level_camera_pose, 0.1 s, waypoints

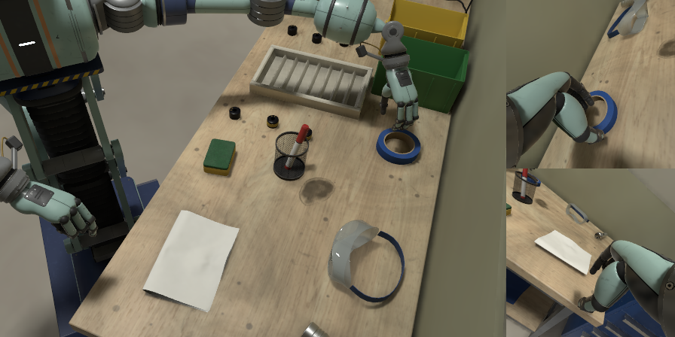R -327 795 500, 17 98 -5, 95 -17 -27, 32, tips 15 14 124, 15 79 125, 6 44 74, -10 40 66. L 382 853 888, 0 100 -1, -37 1 93, 47, tips 15 -14 125, 20 -76 125, 4 -76 125, -13 -77 122. Camera 1830, 2 77 64, 100 -2 0
R418699375517598495595483473032t500500500i500500500m500500500r500500500 L595713472500600499463501593047t500500500i500500500m500500500r500500500

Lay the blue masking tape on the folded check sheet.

R418699375517598495595482473032m500500499r500501499 L597719473499600499461501592043t500497500m500501500r500501500
